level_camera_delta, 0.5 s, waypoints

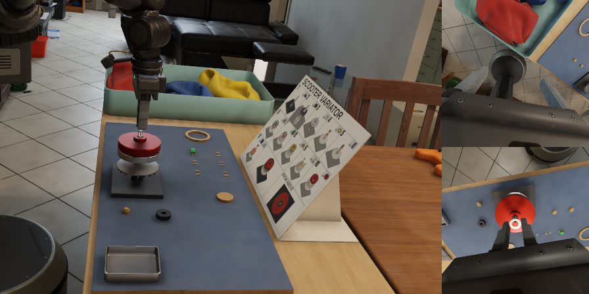R -123 448 1116, 0 100 0, -23 0 97, 24. L -319 299 1624, 0 100 0, 52 0 -85, 110. Base. Camera 623, 5 40 92, 99 -13 0

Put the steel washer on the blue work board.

R498504393500481500498 B500500500
